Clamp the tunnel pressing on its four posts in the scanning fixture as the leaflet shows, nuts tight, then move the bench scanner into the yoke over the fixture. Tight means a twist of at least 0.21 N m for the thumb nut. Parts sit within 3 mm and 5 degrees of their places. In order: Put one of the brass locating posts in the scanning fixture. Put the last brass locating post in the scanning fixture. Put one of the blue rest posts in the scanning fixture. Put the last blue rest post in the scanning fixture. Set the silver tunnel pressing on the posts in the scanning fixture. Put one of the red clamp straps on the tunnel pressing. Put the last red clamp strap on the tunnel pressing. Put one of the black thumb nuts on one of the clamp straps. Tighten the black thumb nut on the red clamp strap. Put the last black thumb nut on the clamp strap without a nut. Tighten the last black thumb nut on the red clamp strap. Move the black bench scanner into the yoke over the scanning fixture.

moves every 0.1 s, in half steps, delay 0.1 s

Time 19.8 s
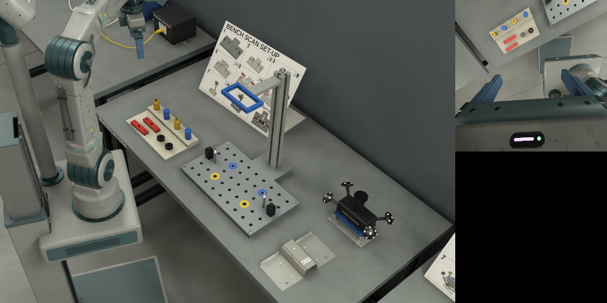C545 R434761629500600499528499404110e405713546

hold
B496500495
B487500482
R499500498 B474501464
B462502447
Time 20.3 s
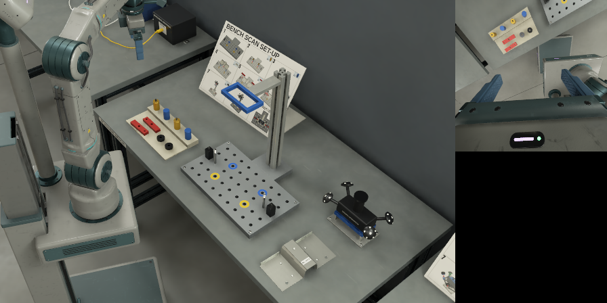C545 R433762625500600499524499403110e400713544

B454503437
R499498498 B451503433
B452503435
B456503441
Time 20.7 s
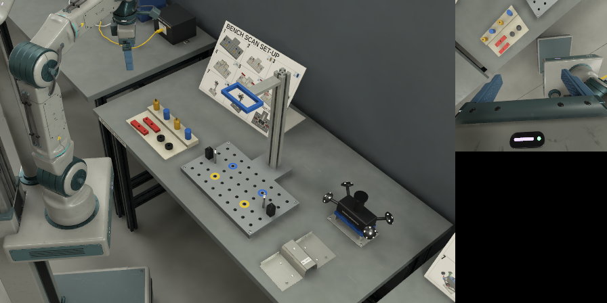C545 R429761611500600499505499400110e381713538

B465502452
B476501469
B490500487
R501502502 B505500491
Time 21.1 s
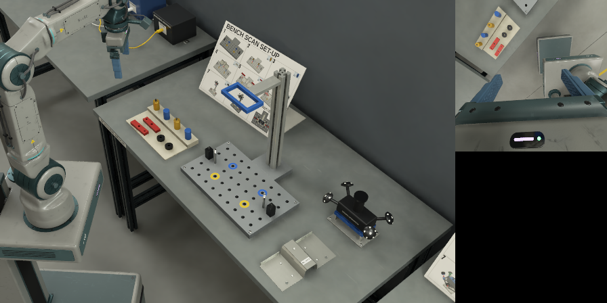C545 R425761604500600499494499400110e370713536

B520500479
B533499458
R506500498 B544498440
R506500498 B552497432
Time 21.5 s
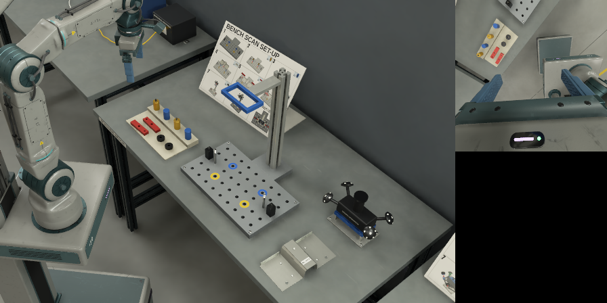C545 R443761596500600499484499401110e382713534

B555497431
B554497433
B548497439
B538498451
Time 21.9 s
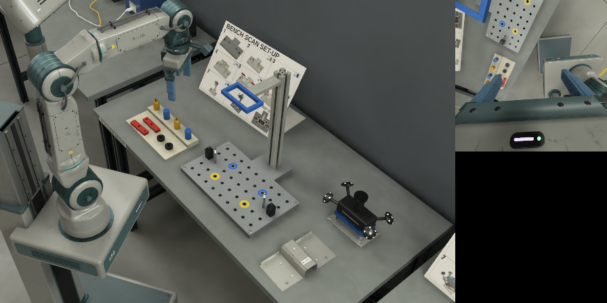C545 R476761574499600499465499406110e404713525

B524499469
B511499489
R493498504 B503499506
B503500520
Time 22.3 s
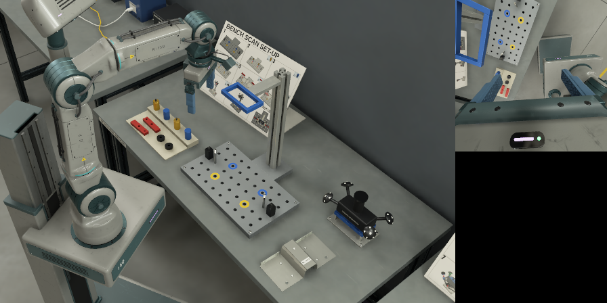C545 R484761567499600499460499408110e410713522

B507500533
R503500500 B510500544
R501500502 B513500554
B515500563
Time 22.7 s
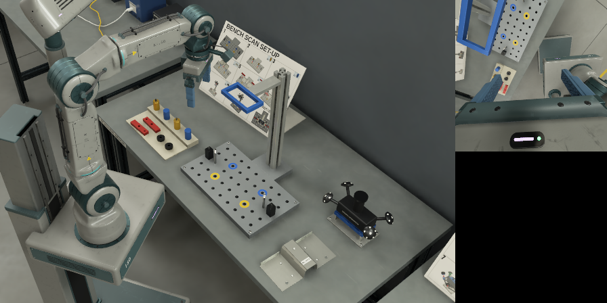C545 R482761576500600499471499404110e414713522

B517501571
B518501577
R498500501 B519501580
B519501580
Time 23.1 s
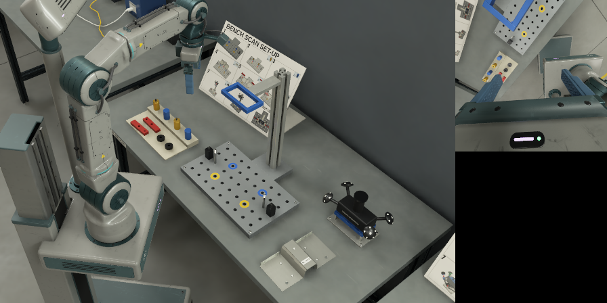C545 R477761592500600499493499400110e421713524

B518501579
B517501576
B517501570
B515501563
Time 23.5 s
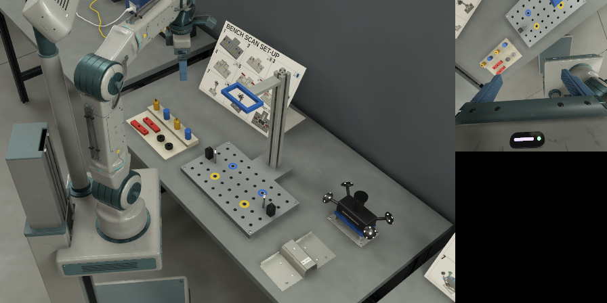C545 R468761606500600499515499401110e429713528

B513501553
R500500500 B510500542
R502500499 B507500528
B504500515
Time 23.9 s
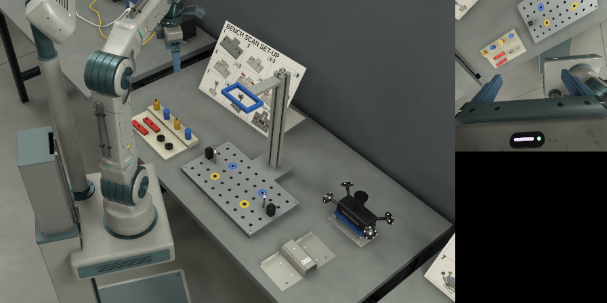C545 R462761613500600499527499404110e432713531

hold
hold
R502500499
hold
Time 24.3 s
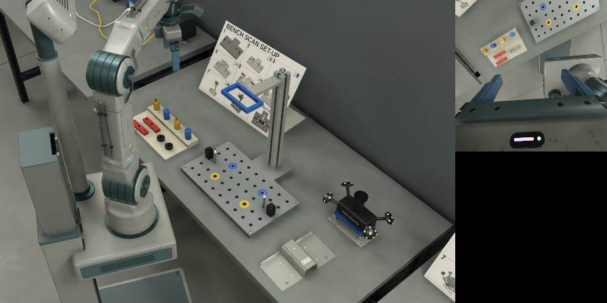C545 R461761614500600499528499404110e433713531

hold
hold
hold
R494508518500498500460
R487518537500494500460
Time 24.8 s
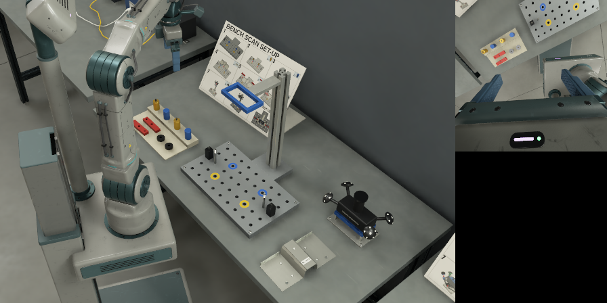C545 R462761614500600499528499404110e433713532

R477532563500490500460
R472540581500488500500
R467546595500486500500
R466550599500484500500
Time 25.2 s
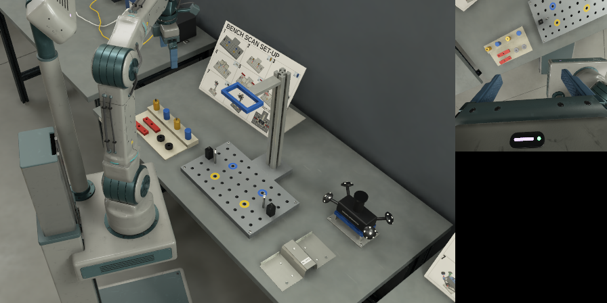C545 R457769628500600499535499406098e436715546

R464550600503484500467
R463552602503484500500
R463552602500484500500
R463550602500484500500
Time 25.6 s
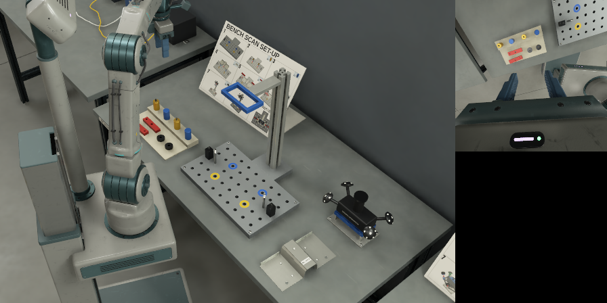C545 R449779650500600499546499411050e438720566

R463550602503484500500
R464550600503484500500
R467548595502486499500
R471542584500486500500
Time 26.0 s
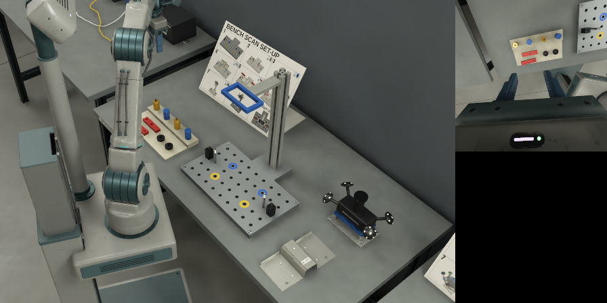C545 R441790671500600499556499417050e438732586

R477530563501490502500
R485520544503494500500
R492510522502496499500
hold
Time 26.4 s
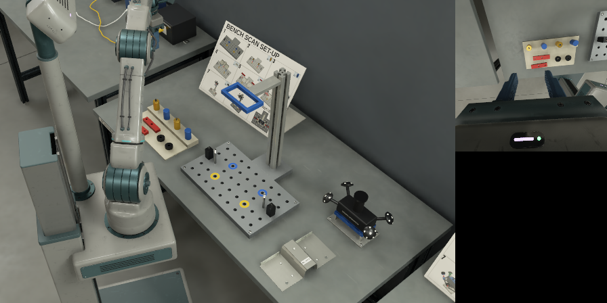C545 R437796684500600499561499421050e437740596

hold
hold
hold
R500500500
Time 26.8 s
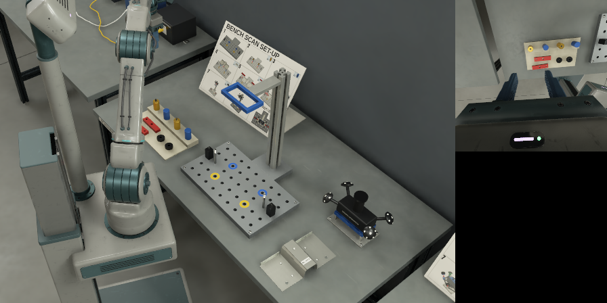C545 R437797684501600499562499421050e437740596

R500504500
R500514500e494512500
R500526500e496526498
R500534500e499536498
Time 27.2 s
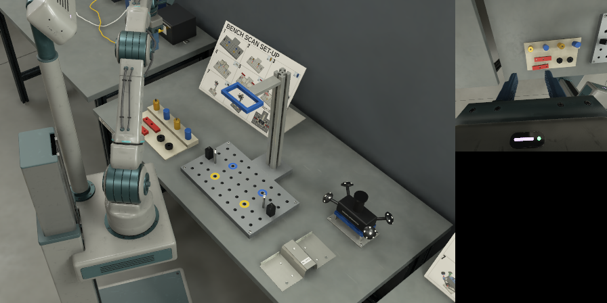C545 R436800684501600499562499422050e437743596

R502540499e500538497
R502548499e499540498
R500548500e499540498
R500544500e502540499
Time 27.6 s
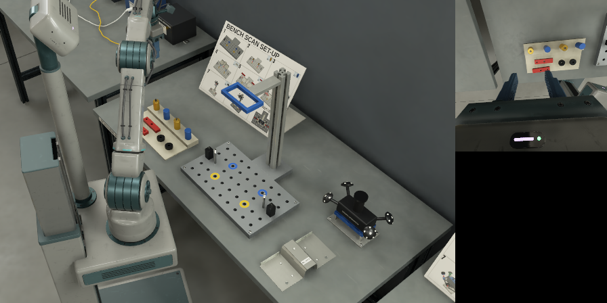C545 R437809684501600499562499421050e436751596

R499540498e502540499
R502538499e500540497
R502538499e499540498
R500538500e500540500
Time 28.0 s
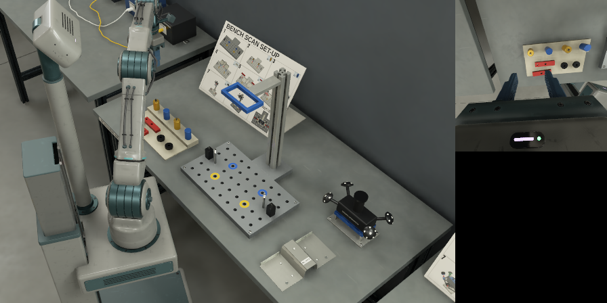C545 R437818684501600499562499421050e437760596

R499538498e500540500
R500540500e500540500
R500540500e500540500
R500538500e500538500
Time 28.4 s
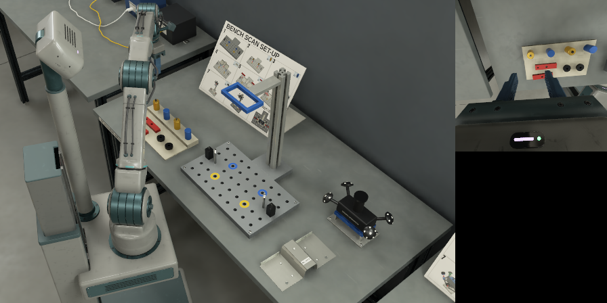C545 R437827684501600499562499421050e437768596

R502538499e500538497
R502536499e500540497
R500540500e500542500
R500542500e500540500
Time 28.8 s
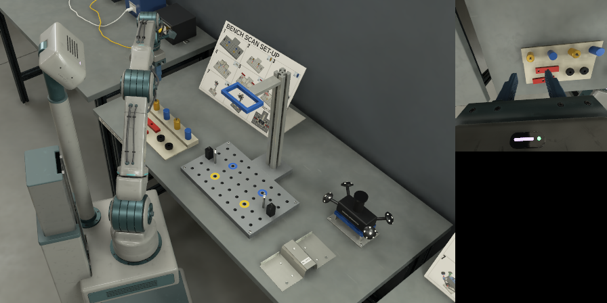C545 R437835684501600499562499421050e437777596

R500538500e500538500
R499536498e499538498
R499540498e499540498
R500542500e502542499
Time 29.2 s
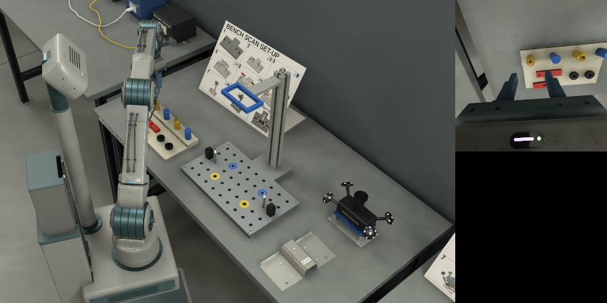C545 R436843684501600499562499421050e436785596

R500540500e502540499
R502538499e500540500
R500536500e499540498
R500530500e500540500
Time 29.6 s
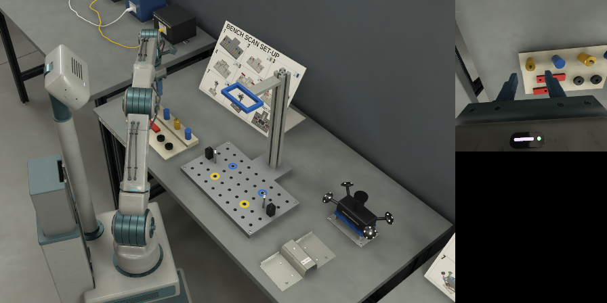C545 R437852684501600499562499421050e437794596

R500524500e500536500
R500514500e500522500
R500504500e499506498
Re499498498
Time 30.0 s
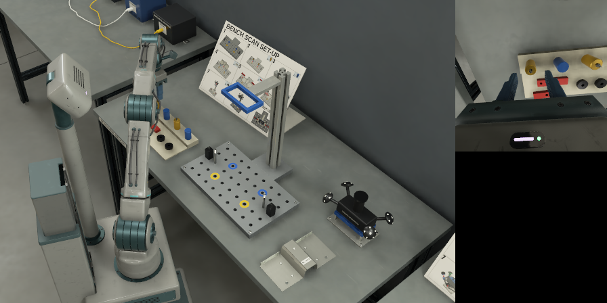C545 R437855684501600499562499421050e436799596

hold
hold
hold
R500520500
R497542500
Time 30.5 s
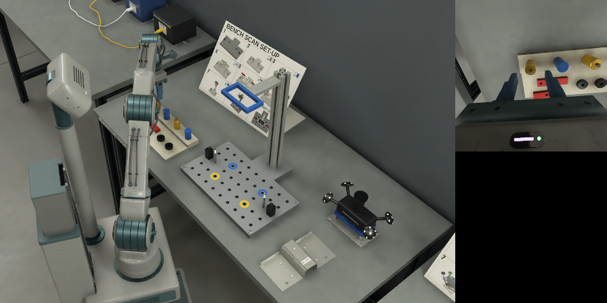C545 R437855684501600499562499421050e436798596

R497558500
R500560500501500502500
R502550499
R500534500
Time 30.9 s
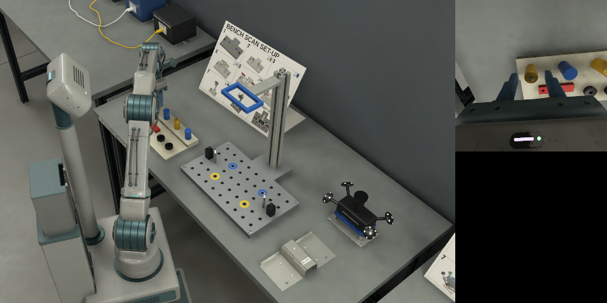C545 R436867684500600499562499421050e437799597

R497516500
R500506500
hold
hold
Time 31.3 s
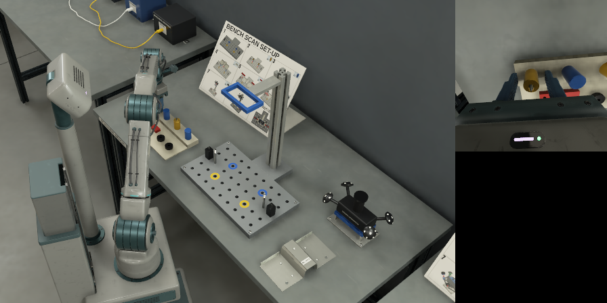C545 R436870684500600499562499421050e437799597

R500500500500500500460
R499500498500500500460
R499500498500500500460
R500500500500500500490
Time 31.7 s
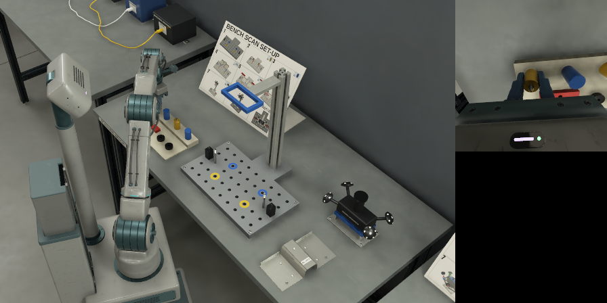C545 R436870684500600499562499421024e437799597

R500498500500500500490
R500486500500500500490
R500472500
R500458500
R502452499
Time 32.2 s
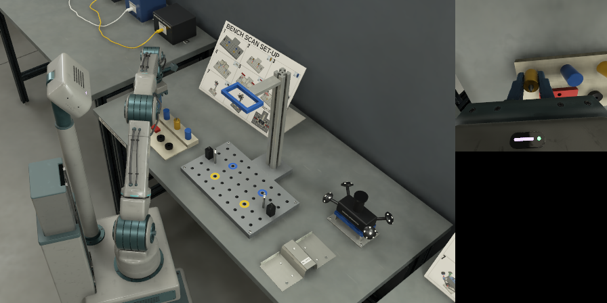C545 R436867684500600499562499421024e437799597

R502454499
R500462500
R500480500
R499492498
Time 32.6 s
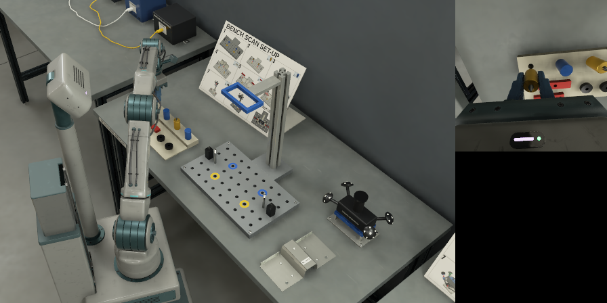C545 R436858684500600499562500421024e437798596

hold
hold
hold
R502500477
R503500451
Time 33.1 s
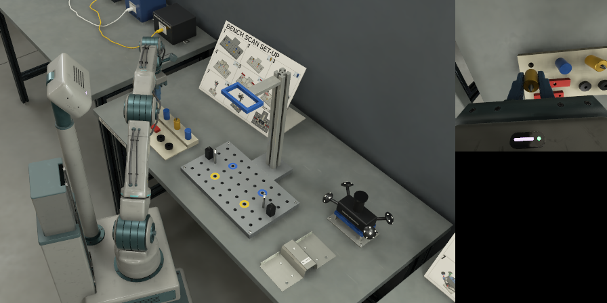C545 R436858683500600499562499421024e437797595

R507496418
R513498398
R535500390
R557500390
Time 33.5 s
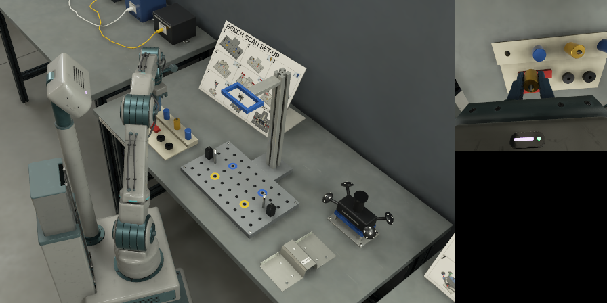C545 R440858663500600500562500421024e438784576

R572500396
R577498399
R580498402
R580498402499500498500
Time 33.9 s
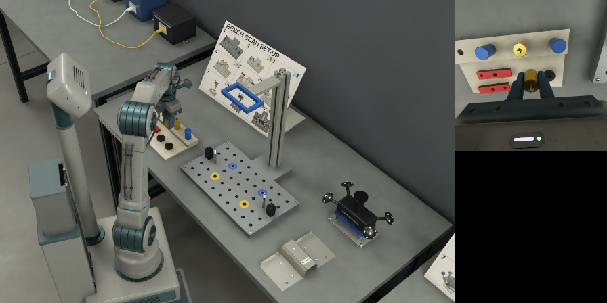C545 R456859641500600500562500421024e439776558

R580498399
R579500398
R580500399
R578500400
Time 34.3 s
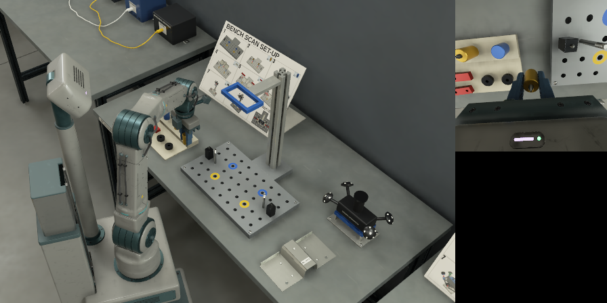C545 R473859620500600500562500421024e438773543

R580498402
R581496403
R582498402
R582500402
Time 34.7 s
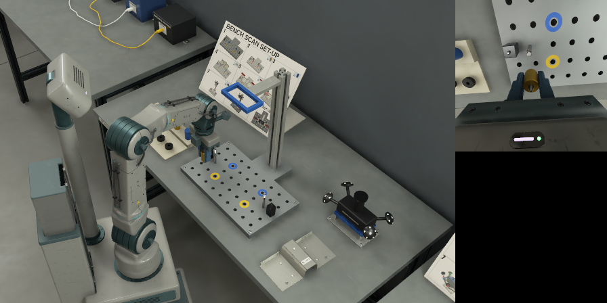C545 R490859599500600500562500421024e436772535

R582498402
R582498402
R582500402
R579502408
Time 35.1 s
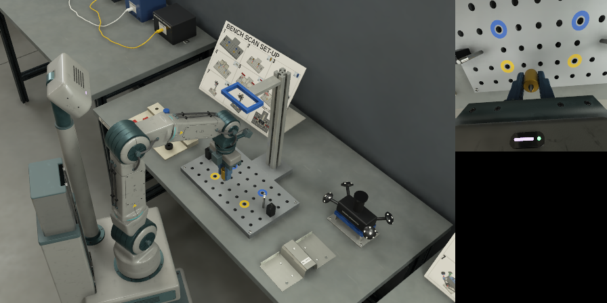C545 R507859578500600500562500421024e438772532

R568504419
R554508437
R533518462
R514526483
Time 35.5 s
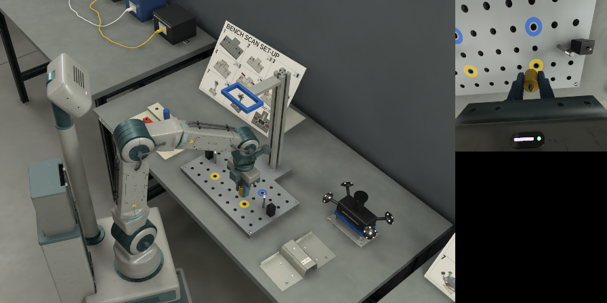C545 R519861564500600500562500421024e442772534

R503520495
hold
hold
hold
hold
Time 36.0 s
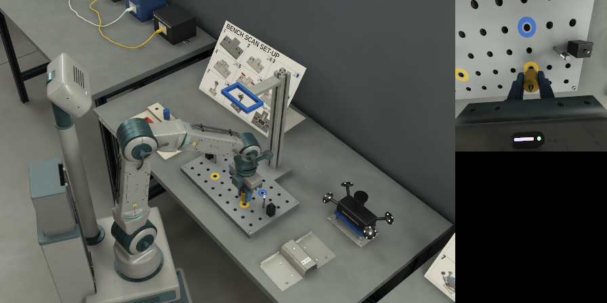C545 R519864563501600499562499421024e443772535

R501502502
R501506502
R501510502
R500512500
R500514500
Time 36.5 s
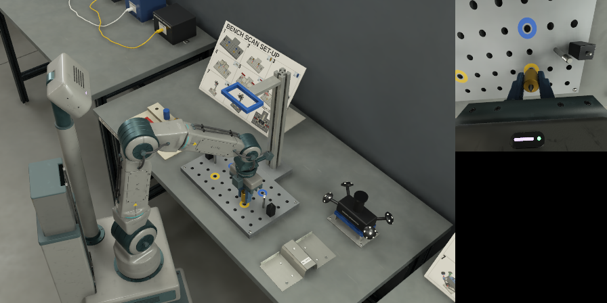C545 R519866564501600499562499421024e444772536

R500514500
R500508500
hold
hold
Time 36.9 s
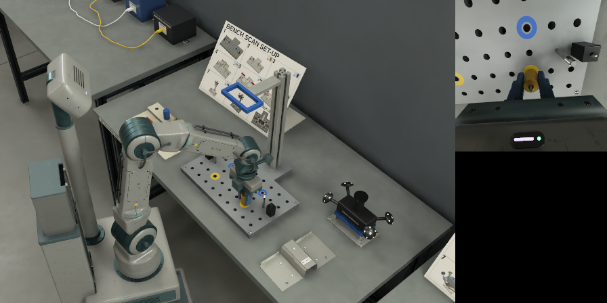C545 R519868563501600499562499421024e444773536

R500506500
R500512500
R500514500
R500512500
R500508500
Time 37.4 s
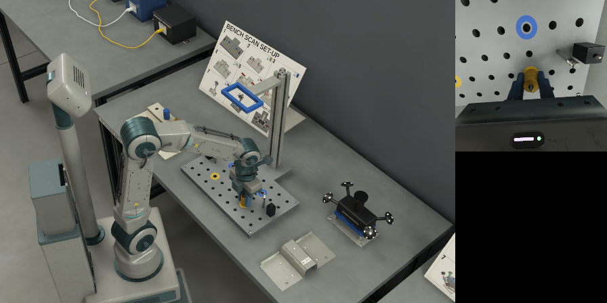C545 R519870563501600499562499421024e445773537

hold
hold
R500508500500500500526
hold
hold
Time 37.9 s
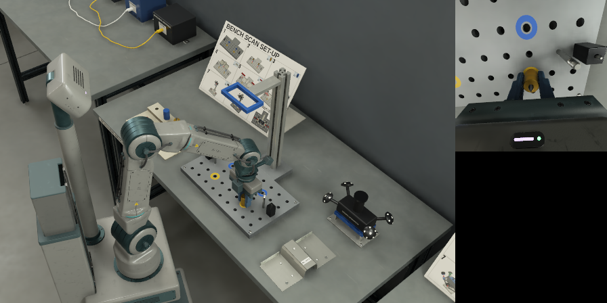C545 R519871563500600499562499421042e446773537

hold
R500486500
R502466499
R500444500
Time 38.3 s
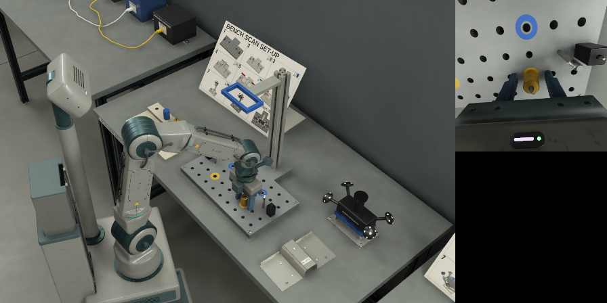C545 R519870564500600499562499421050e444773536

R500428500
R492432509
R479452525
R461478551
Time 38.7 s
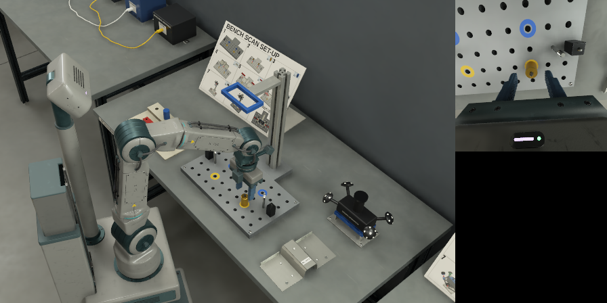C545 R518856565501600499562499421050e440772533

R443494572
R430502585
R425502591
R425502594
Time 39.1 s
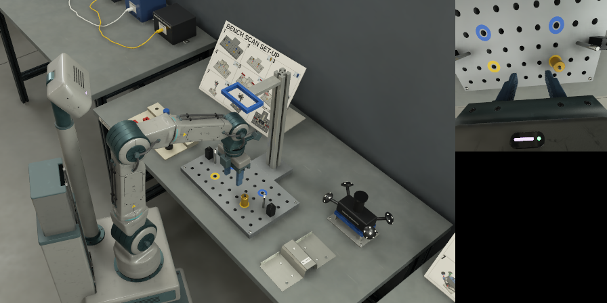C545 R506855580501600499562499421050e436772532

R423504595
R422504597
R422504597
R426502599
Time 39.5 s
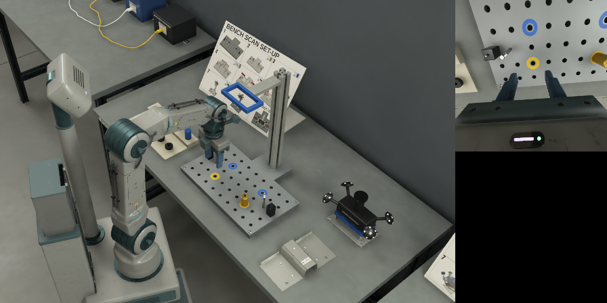C545 R489855601501600499562499421050e437772536

R431502602
R438500607
R444498607e514514567
R447498607e509518573
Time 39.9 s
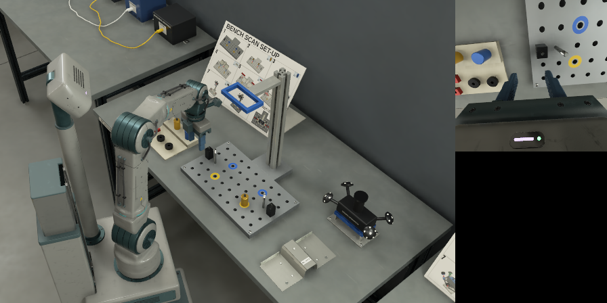C545 R475855623501600499562499421050e440774548

R446500610
R450502605
R453502599
R462500582
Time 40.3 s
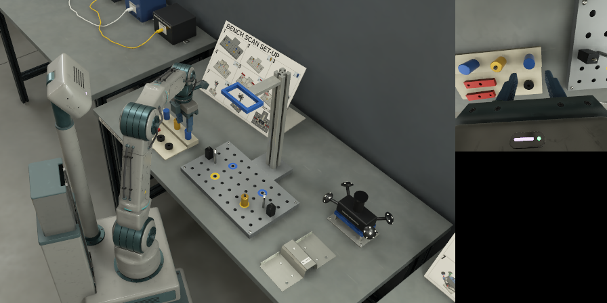C545 R464855646501600499562499421050e442779565

R472500560
R483498535
R493498516
hold
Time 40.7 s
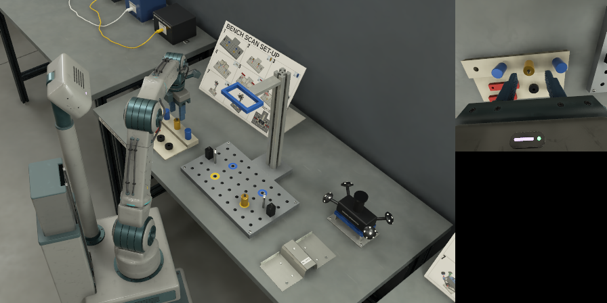C545 R459855657501600499562499421050e442782572

hold
R497520497
R496540495
R496556495
